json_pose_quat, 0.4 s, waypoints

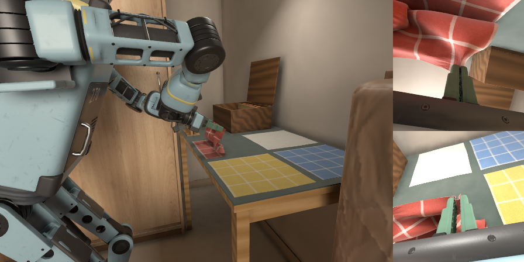R 510 71 881, 90 0 -44, -1 -100 0, 8. L 511 211 881, 89 0 -45, 0 100 0, 2. Base. Camera 245 -676 1073, 22 94 -24, 97 -24 -6
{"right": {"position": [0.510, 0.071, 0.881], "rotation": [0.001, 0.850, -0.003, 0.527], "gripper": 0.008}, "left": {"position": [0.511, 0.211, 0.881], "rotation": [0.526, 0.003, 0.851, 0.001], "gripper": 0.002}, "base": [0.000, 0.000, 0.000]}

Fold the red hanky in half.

{"right": {"position": [0.536, 0.071, 0.904], "rotation": [0.001, 0.874, -0.003, 0.486], "gripper": 0.004}, "left": {"position": [0.537, 0.210, 0.902], "rotation": [0.487, 0.003, 0.873, 0.001], "gripper": 0.000}}
